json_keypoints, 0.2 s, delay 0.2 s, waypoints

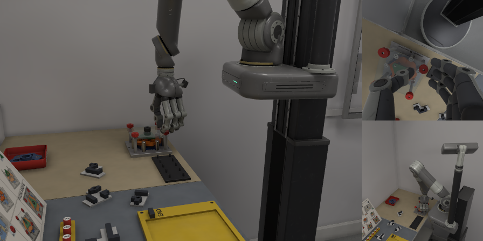R 355 -101 109, 0 0 -100, -49 87 0, 45, tips 0 -33 175, 30 27 177, 0 36 179, -30 27 177. Base. Camera 500 1081 467, -16 -95 -28, -99 16 2
{"arm": {"points": [354.5, -100.9, 229.2, 370.9, -128.8, 109.1, 338.9, -72.2, 109.2], "thumb": [0.0, -32.8, 175.3], "index": [30.3, 27.5, 177.0], "middle": [0.0, 35.6, 178.5], "ring": [-30.3, 27.2, 177.2]}, "base": [0.0, 0.0, 0.000]}

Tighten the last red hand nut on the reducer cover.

{"arm": {"points": [356.9, -103.7, 280.7, 390.7, -141.2, 160.8, 323.0, -66.5, 160.7], "thumb": [0.0, -53.2, 175.7], "index": [30.3, 50.5, 178.0], "middle": [0.0, 50.6, 178.5], "ring": [-30.3, 50.2, 178.2]}, "base": [0.2, -0.2, 0.000]}
